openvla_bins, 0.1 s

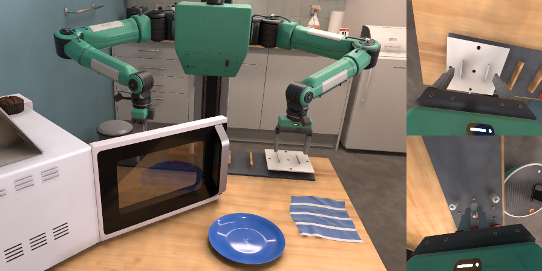R -224 6 1330, -4 91 41, 8 -40 91, 17. L 314 50 1295, -5 92 40, -100 -7 5, 94. Base. Camera 634, 4 -91 -41

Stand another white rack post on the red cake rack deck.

144 121 124 128 128 128 0 128 128 128 128 128 128 217 128 128 128
